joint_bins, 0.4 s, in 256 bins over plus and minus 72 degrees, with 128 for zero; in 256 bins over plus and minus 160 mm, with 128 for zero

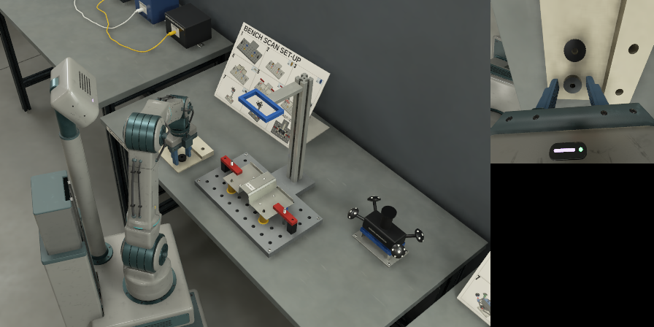R joints -58 10 5 114 -1 56 -56, 252 372 21, 0 0 -100, 87 49 0, 46. Torso joints 271. Base. Camera 4 -1141 1504, 21 68 -70, 96 -28 2

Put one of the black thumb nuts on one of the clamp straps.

128 128 128 128 128 128 128 0 128 128 128 128
